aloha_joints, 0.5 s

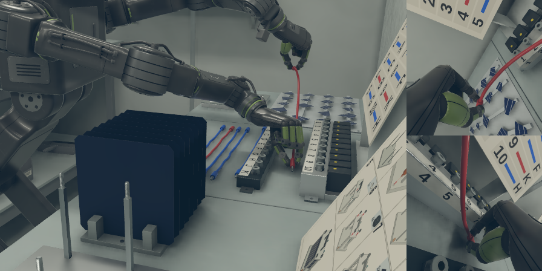R joints 78 11 -101 72 20 -87 91, 648 -106 21, 29 -38 -88, 87 -27 40, 0, tips 14 36 124, 17 56 125, 6 44 66, -9 40 58, -21 40 53. L joints 105 20 -104 74 58 -86 44, 639 186 197, -1 55 -83, -100 -1 1, 0, tips 16 -35 124, 17 -57 126, 6 -45 63, -10 -43 56, -22 -42 51. Torso joints 371. Base. Camera 625 -1110 391, -18 94 -31, 98 19 2
[1.836, 0.343, -1.810, 1.284, 1.008, -1.504, 0.765, 0.00, 0.016, -0.035, 0.124, 0.017, -0.057, 0.126, 0.006, -0.045, 0.063, -0.010, -0.043, 0.056, -0.022, -0.042, 0.051, 1.364, 0.187, -1.768, 1.252, 0.354, -1.513, 1.580, 0.00, 0.014, 0.036, 0.124, 0.017, 0.056, 0.125, 0.006, 0.044, 0.066, -0.009, 0.040, 0.058, -0.021, 0.040, 0.053, 0.371, 0.000, 0.000, 0.000]

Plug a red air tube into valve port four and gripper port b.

[1.835, 0.361, -1.798, 1.307, 1.015, -1.503, 0.784, 0.01, 0.018, -0.047, 0.120, 0.018, -0.046, 0.122, 0.006, -0.045, 0.063, -0.011, -0.043, 0.055, -0.021, -0.042, 0.051, 1.382, 0.190, -1.771, 1.265, 0.369, -1.520, 1.577, 0.00, 0.018, 0.052, 0.119, 0.019, 0.040, 0.119, 0.006, 0.044, 0.063, -0.010, 0.041, 0.057, -0.021, 0.040, 0.052, 0.370, 0.000, 0.000, 0.000]
